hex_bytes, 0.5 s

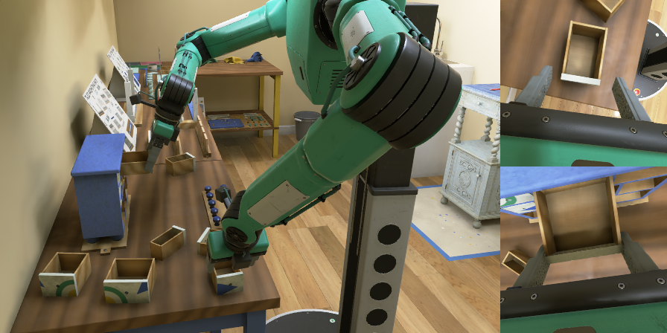R -272 443 1101, -41 91 -9, -21 0 98, 86. L -35 545 772, -16 84 53, 96 0 29, 79. Base. Camera 625, 0 39 92, 100 -1 0

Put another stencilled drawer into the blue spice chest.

8808018428008008004ED800800800800800800483800800800
